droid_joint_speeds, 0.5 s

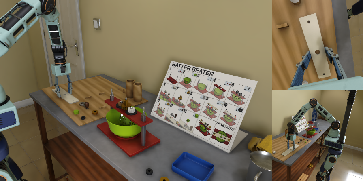R joints -11 51 31 99 -37 41 -26, 453 287 30, 0 0 -100, -100 3 0, 59. Torso joints 435. Base. Camera -59 -905 559, 63 67 -39, 73 -68 0

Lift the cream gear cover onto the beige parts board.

[0.00, 0.00, 0.00, 0.01, 0.00, -0.01, 0.00, 0.44, 0.000, 0.000, 0.000, 0.000]
